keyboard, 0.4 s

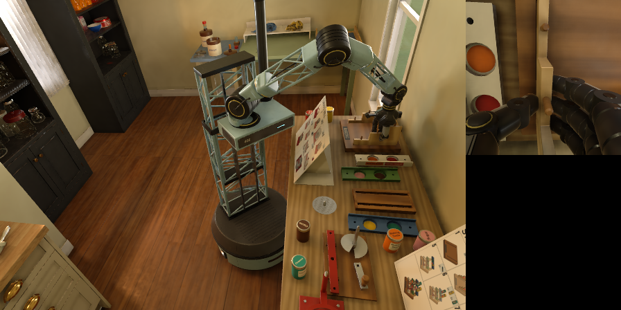R 662 997 1242, 2 100 7, 19 -7 98, 7, tips 0 -17 175, 30 13 177, 0 14 178, -30 15 178. Base. Camera 1084, -8 64 77, 99 12 0

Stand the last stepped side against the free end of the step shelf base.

> a3 f6 s1 i1 l2 x7
